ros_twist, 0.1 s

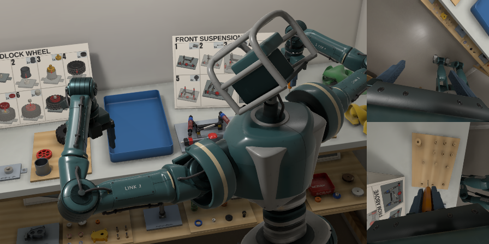R 367 -479 189, 0 0 -100, -96 29 1, 20. L 339 372 308, 0 0 -100, 0 -100 0, 110. Base. Camera -733 849 1213, 65 -49 -58, -61 -79 -3

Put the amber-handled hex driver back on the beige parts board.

right_twist: {linear: {x: -0.054, y: -0.215, z: -0.011}, angular: {x: 0.03, y: 0.04, z: 1.86}}
right_gripper: {position: 0.015}
left_twist: {linear: {x: 0.000, y: 0.000, z: 0.000}, angular: {x: 0.00, y: 0.00, z: 0.00}}
left_gripper: {position: 0.110}
cmd_vel: {linear: {x: 0.000, y: 0.000}, angular: {z: 0.00}}
